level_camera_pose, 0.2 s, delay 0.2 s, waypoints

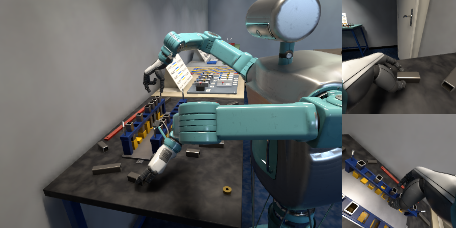R -96 279 945, 0 100 0, -95 0 31, 28, tips 15 17 124, 15 76 125, 6 44 74. L -136 484 598, -63 77 11, 17 0 99, 10, tips 13 -32 123, 27 -69 126, 7 -44 65. Base. Camera 502, -3 39 92, 100 8 0
R476570486500600500405500531028t500500500i500500500m500500500 L466621400437577511517500599010t500500500i500500500m500500500 B500500500

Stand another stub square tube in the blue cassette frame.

Rt500499500 L466621400437577512518500598022t501510500i494494500m500501506 B500499500
